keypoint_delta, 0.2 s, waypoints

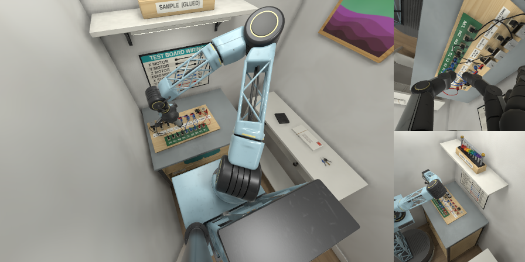R -133 683 502, 18 96 23, -73 -3 68, 12, tips 0 -19 176, 30 125 157, 0 16 178, -30 123 159. Base. Camera 900, 0 84 54, 100 0 0

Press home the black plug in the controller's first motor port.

R472538435502488549482488535t500500499i500499500m500500500r500502498 B500500500
